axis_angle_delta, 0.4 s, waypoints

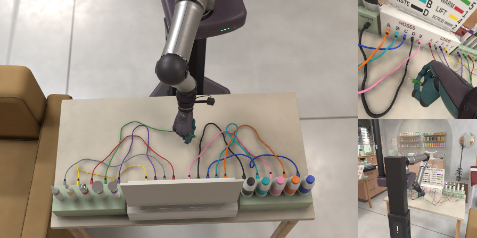R 386 -87 821, 12 19 -97, 84 -54 0, 0, tips 18 35 105, 19 55 108, 7 45 62, -10 43 56, -22 42 51. Base. Camera 1149 -285 2581, -44 8 -90, 22 98 -1

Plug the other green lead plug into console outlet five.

position: 4.1 -9.1 7.6; rotation: 0.22 0.02 -0.98 27.0; gripper: 0.1; thumb: 0.2 1.6 -0.9; index: 0.4 -1.5 -1.0; middle: 0.0 -0.1 0.1; ring: 0.0 0.0 0.0; little: 0.0 0.0 0.0
base: 0.0 0.0 0.0
